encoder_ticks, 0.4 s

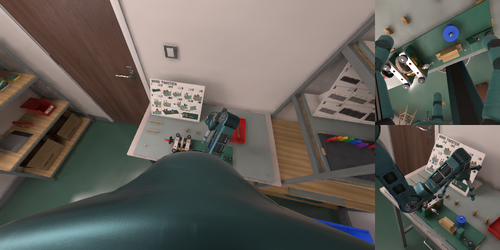R joints 27 12 115 31 -98 141, 444 -118 248, 0 1 -100, -90 -43 0, 148, tips 0 -83 153, 72 42 152, -73 42 152. Torso joints 841. Base. Camera 96 4 919, 50 3 -87, 7 -100 0
2350,2184,3359,2403,929,3650,148,0,-83,153,72,42,152,-73,42,152,841,0,0,2048

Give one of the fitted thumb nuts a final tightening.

2354,2186,3358,2403,927,3648,148,0,-84,153,73,42,152,-73,42,152,841,0,0,2048
